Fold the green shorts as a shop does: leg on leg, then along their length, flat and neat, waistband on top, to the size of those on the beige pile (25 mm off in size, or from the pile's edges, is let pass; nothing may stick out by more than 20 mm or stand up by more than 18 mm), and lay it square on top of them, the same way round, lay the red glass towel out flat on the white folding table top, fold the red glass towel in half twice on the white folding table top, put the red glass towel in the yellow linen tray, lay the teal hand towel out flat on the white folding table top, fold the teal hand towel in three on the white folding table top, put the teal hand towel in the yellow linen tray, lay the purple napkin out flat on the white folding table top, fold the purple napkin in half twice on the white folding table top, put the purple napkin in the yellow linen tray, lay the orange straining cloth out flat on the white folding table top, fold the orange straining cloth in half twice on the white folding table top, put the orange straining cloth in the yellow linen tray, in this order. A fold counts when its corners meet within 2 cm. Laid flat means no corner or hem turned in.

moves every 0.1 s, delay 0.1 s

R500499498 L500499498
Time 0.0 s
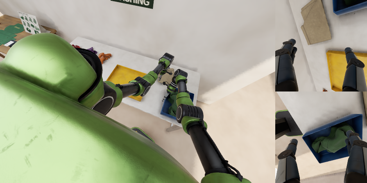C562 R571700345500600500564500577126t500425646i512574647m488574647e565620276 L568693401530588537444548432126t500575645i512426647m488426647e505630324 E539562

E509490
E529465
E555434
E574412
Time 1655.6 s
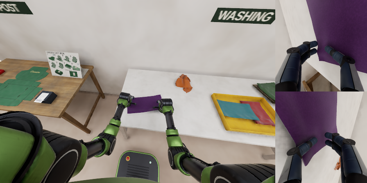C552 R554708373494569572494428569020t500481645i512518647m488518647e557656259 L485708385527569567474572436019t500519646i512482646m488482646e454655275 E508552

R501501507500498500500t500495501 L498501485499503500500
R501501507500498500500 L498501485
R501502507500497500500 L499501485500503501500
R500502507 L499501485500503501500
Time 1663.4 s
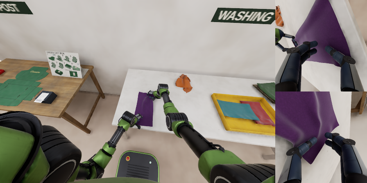C552 R532708400440569541443428539020t500480645i512518647m488518647e557633300 L505708335551570550450571451020t500519646i512482646m488482646e442657241 E508552

Lt500506501
hold
Rt500497502
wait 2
R500494499 L500496499
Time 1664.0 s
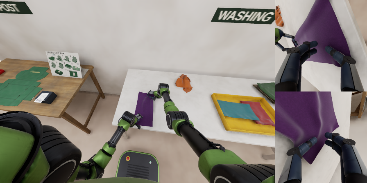C552 R532708399438569538441428536020t500481646i512518647m488518647e557632302 L505708335551570550450571451020t500519645i512482646m488482646e442657241 E508552

R500488499499501500500 L500490499
R500479497499504500500 L498483498501500499500
R501474494500507500500t500501499i500501500m500501500 L497479497t500501500i500499500m500499500
R504475486501509501500t500502499 L493481496502499498500t500497499
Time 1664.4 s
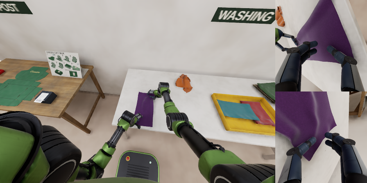C552 R532704399439569539442428538023t500478647i512518647m488518647e557633300 L504705335551570550450572451025t500525646i512482646m488482646e442657240 E508552

R507479478501509501500 L491486496t500496499i500498500
R509485472501508501500i500501500m500501500 L488491496501499498500
R510488470501507501500 L488493496501499499500
R510491469501507502500 L488495496501499499500
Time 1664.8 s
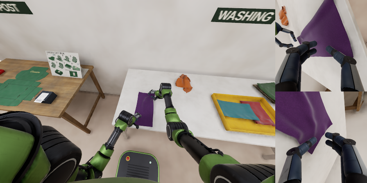C552 R535697392444569546447427543022t500479646i512519647m488519647e557642289 L501700334552568552452573452023t500521646i512481646m488481647e441657237 E508552

R509492469501506502500t500499500m500501500 L489496496501499499500m500499500
R508493469501506501500 L489497496501499499500
R508494468501506501500 L489497496
R507495468501506501500 L490497495501499499500
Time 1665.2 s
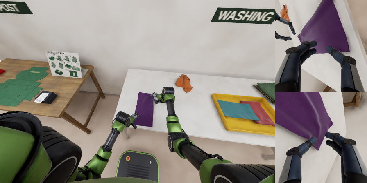C552 R538694382446567551451426547024t500479646i512519647m488520647e558649277 L497699333552567553454574452023t500521646i512480646m488480647e440656234 E508552

R507496467501505501500i500501500 L490498495t500501500i500499500
R506496467501505501500 L491498495502499499500
R505497467501506501500m500501500 L491498495m500499500
R504497467501506501500i500501500 L492499494
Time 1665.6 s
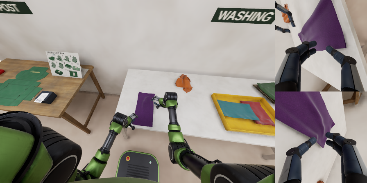C552 R541693371449566556456425549024t500479646i512520647m488520647e558654264 L494698332552565555455576453025t500522646i512480646m488480647e439655230 E508552

R502498467501506501500t500499500i500502500m500502500 L493499494501499499500t500501500i500499500m500498500
R500498467501506501500 L495500493501499499500m500499500
R498499467502506502500t500498500i500502500m500502500 L496500492502499499500t500502500i500498500m500498500
R496500466502506502500 L497500492502498499500
